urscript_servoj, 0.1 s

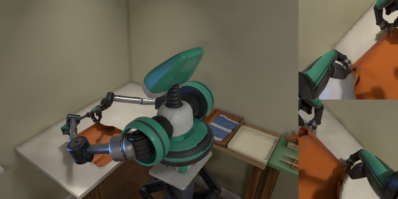R joints 60 17 -53 64 35 -61 23, 665 -86 53, -1 0 -100, 97 23 -1, 0, tips 16 44 122, 23 56 124, 6 55 124, -10 43 56, -22 41 51. L joints 74 27 -79 65 54 -51 32, 666 116 53, -1 0 -100, -97 22 1, 0, tips 16 -45 122, 23 -57 125, 6 -55 124, -10 -43 56, -22 -42 51. Torso joints 272. Base. Camera -466 836 1072, 52 -68 -51, -80 -60 0
servoj([1.0527, 0.3006, -0.9165, 1.1100, 0.6150, -1.0568, 0.4066]) # right
rq_move(255) # right
set_thumb([0.016, 0.044, 0.122]) # right
set_index([0.023, 0.056, 0.124]) # right
set_middle([0.006, 0.055, 0.124]) # right
set_ring([-0.010, 0.043, 0.056]) # right
set_little([-0.022, 0.041, 0.051]) # right
servoj([1.2995, 0.4699, -1.3854, 1.1311, 0.9508, -0.8816, 0.5589]) # left
rq_move(255) # left
set_thumb([0.016, -0.045, 0.122]) # left
set_index([0.023, -0.057, 0.125]) # left
set_middle([0.006, -0.055, 0.124]) # left
set_ring([-0.010, -0.043, 0.056]) # left
set_little([-0.022, -0.042, 0.051]) # left
set_torso([0.272])
set_base([0.000, 0.000, 0.0000])

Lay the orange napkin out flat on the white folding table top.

servoj([1.0882, 0.2531, -0.9140, 1.0000, 0.6451, -1.0496, 0.3566]) # right
set_thumb([0.017, 0.053, 0.118]) # right
set_index([0.022, 0.051, 0.122]) # right
set_middle([0.005, 0.051, 0.121]) # right
set_little([-0.021, 0.041, 0.051]) # right
servoj([1.3084, 0.4141, -1.3794, 1.0255, 1.0018, -0.8864, 0.4816]) # left
set_thumb([0.017, -0.054, 0.118]) # left
set_index([0.022, -0.050, 0.123]) # left
set_middle([0.006, -0.051, 0.122]) # left
set_little([-0.021, -0.041, 0.052]) # left
set_base([0.000, 0.000, 0.0001])
